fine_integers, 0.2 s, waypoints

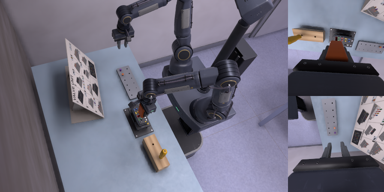R 383 -337 302, 0 0 -100, 100 -1 0, 29. L 425 60 256, 0 -1 -100, 4 -100 1, 42. Base. Camera 773 490 1349, -30 -40 -86, -90 42 12
38347,-33745,30151,-22367,-22047,-42,2934,42492,5976,25582,31327,625,51,4226,0,0,0

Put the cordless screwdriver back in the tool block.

38341,-33737,30156,-22370,-22052,-37,2934,42200,5886,25321,31348,585,-83,3216,-13,3,4
